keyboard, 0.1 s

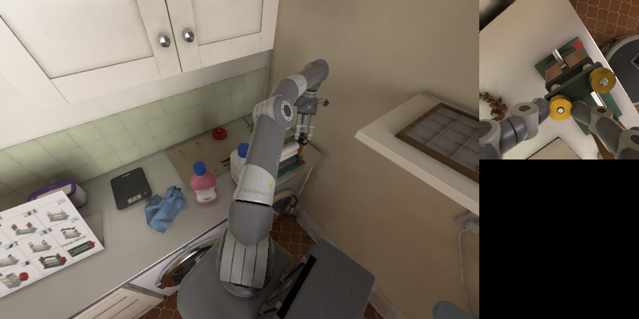R 319 639 776, -1 100 -9, -10 -9 -99, 21, tips 0 -22 176, 30 95 176, 0 22 178, -30 95 176. Base. Head -49 49. Camera 862, 0 76 65, 100 0 0

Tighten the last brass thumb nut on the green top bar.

> e12 x15
